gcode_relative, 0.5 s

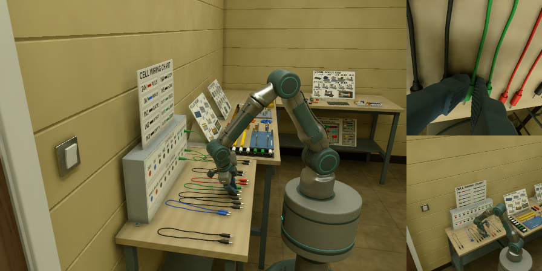R 392 157 14, -20 -40 -90, 9 -92 38, 9. Base. Camera 125 1365 716, 30 -89 -34, -95 -32 0

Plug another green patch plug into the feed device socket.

G91 G1 X-0.4 Y1.3 Z16.6 A-0.3 B-0.3 C0.0 S4.6
